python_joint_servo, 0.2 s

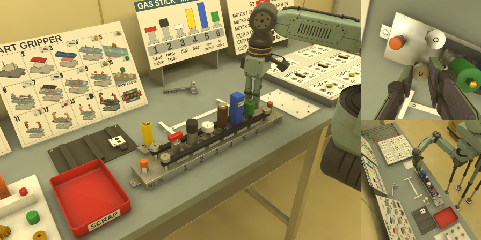R joints 82 99 -76 116 104 -99 15, 615 -169 76, 0 0 -100, -36 93 0, 22. Torso joints 615. Base. Camera 96 460 526, 69 -47 -55, -58 -81 -4
arm.servo_j([1.438, 1.725, -1.319, 2.017, 1.822, -1.727, 0.255])
arm.gripper.move(0.022)
torso.move(0.615)
base.move(0.000, 0.000, 0.000)

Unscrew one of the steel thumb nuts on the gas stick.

arm.servo_j([1.431, 1.718, -1.315, 2.012, 1.817, -1.736, -0.257])
arm.gripper.move(0.013)
